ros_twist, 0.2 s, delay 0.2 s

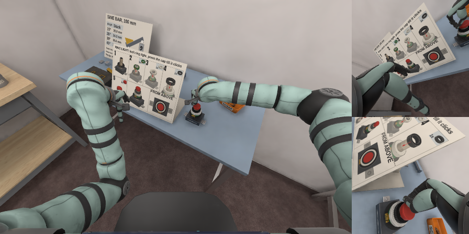R 555 -90 962, 0 0 -100, 99 15 0, 0, tips 22 42 99, 15 44 105, 3 48 105. L 432 194 1064, 0 0 -100, -100 0 0, 81, tips 13 10 103, 18 -89 104, 3 -90 105. Base. Head 0 50. Camera 92 1 1463, 61 0 -79, 0 -100 0

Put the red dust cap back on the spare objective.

right_twist: {linear: {x: 0.000, y: -0.002, z: 0.007}, angular: {x: 0.00, y: 0.00, z: 0.00}}
right_gripper: {position: 0.023}
right_thumb: {thumb_x: -0.003, thumb_y: -0.069, thumb_z: 0.005}
right_index: {index_x: 0.001, index_y: 0.084, index_z: 0.007}
right_middle: {middle_x: 0.000, middle_y: 0.063, middle_z: 0.005}
left_twist: {linear: {x: 0.001, y: 0.002, z: -0.001}, angular: {x: 0.00, y: 0.00, z: 0.00}}
left_gripper: {position: 0.081}
left_thumb: {thumb_x: 0.000, thumb_y: 0.000, thumb_z: 0.000}
left_index: {index_x: 0.000, index_y: 0.000, index_z: 0.000}
left_middle: {middle_x: 0.000, middle_y: 0.000, middle_z: 0.000}
cmd_vel: {linear: {x: 0.000, y: 0.000}, angular: {z: 0.00}}
head: {pan: 0.00, tilt: 0.00}
